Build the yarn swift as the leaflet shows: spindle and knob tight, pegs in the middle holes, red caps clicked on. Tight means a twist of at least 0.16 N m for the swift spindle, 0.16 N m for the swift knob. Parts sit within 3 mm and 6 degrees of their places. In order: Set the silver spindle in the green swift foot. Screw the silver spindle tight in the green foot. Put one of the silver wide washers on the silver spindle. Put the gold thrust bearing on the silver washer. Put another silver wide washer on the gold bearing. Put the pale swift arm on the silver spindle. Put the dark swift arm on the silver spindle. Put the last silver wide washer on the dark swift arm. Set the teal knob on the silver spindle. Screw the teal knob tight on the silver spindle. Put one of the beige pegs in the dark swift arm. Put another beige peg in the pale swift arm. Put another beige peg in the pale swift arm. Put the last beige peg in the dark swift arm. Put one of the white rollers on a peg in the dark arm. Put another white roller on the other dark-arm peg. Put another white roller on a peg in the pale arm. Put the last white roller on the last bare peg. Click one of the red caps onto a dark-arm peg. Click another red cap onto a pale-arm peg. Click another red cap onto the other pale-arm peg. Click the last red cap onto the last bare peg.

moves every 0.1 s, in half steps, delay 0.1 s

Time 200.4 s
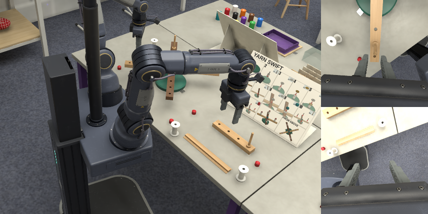C541 R583729504500600500543500410053e508659483 L488755663501600500490500401028e432659622

R569572559 L449406525500492500500
R567574557 L456422522
R565574559 L466442517498496500500
R562574560 L481468510
R558572562 L492488503500498502500
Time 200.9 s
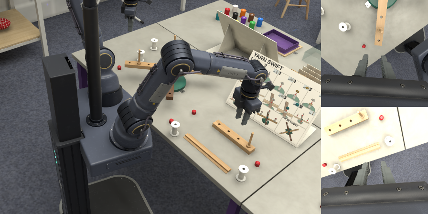C541 R598746518500600501543501410028e526662493 L480738668501600500494500400028e423661617

R554570560
R553570557
R553568557
R554568560
R556570560
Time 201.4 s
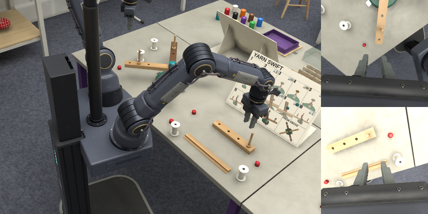C541 R614767535500600501543501410028e548674509 L479737668500600500495500400028e422661616

R549568551
R533560533
R517546516
R504524502
R500508500
